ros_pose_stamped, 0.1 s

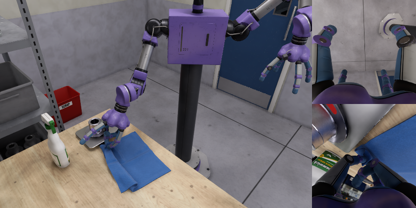R 670 -452 41, 34 -35 -87, 72 69 1, 2, tips 0 -4 175, -25 0 113, 1 17 180, -140 0 160. L 444 406 299, 0 0 -100, 0 -100 0, 195, tips 0 110 179, 110 0 179, 0 -110 179, -110 0 179. Camera 1447 -177 816, -82 -4 -57, -5 100 0
right_pose: {position: {x: 0.6698, y: -0.4522, z: 0.0411}, orientation: {x: 0.382, y: 0.889, z: -0.096, w: 0.235}}
right_gripper: {position: 0.0020}
right_thumb: {thumb_x: 0.0000, thumb_y: -0.0043, thumb_z: 0.1753}
right_index: {index_x: -0.0253, index_y: 0.0000, index_z: 0.1130}
right_middle: {middle_x: 0.0010, middle_y: 0.0173, middle_z: 0.1797}
right_ring: {ring_x: -0.1404, ring_y: 0.0000, ring_z: 0.1605}
left_pose: {position: {x: 0.4439, y: 0.4055, z: 0.2994}, orientation: {x: 1.000, y: 0.000, z: 0.000, w: 0.000}}
left_gripper: {position: 0.1954}
left_thumb: {thumb_x: 0.0000, thumb_y: 0.1098, thumb_z: 0.1788}
left_index: {index_x: 0.1099, index_y: 0.0000, index_z: 0.1788}
left_middle: {middle_x: 0.0000, middle_y: -0.1099, middle_z: 0.1788}
left_ring: {ring_x: -0.1099, ring_y: 0.0000, ring_z: 0.1788}

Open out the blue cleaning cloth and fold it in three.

right_pose: {position: {x: 0.6624, y: -0.4444, z: 0.0304}, orientation: {x: 0.393, y: 0.882, z: -0.103, w: 0.238}}
right_gripper: {position: 0.0000}
right_thumb: {thumb_x: 0.0000, thumb_y: 0.0016, thumb_z: 0.1706}
right_index: {index_x: -0.0254, index_y: 0.0000, index_z: 0.1128}
right_middle: {middle_x: -0.0001, middle_y: 0.0059, middle_z: 0.1740}
left_pose: {position: {x: 0.4440, y: 0.4055, z: 0.2994}, orientation: {x: 1.000, y: 0.000, z: 0.000, w: 0.000}}
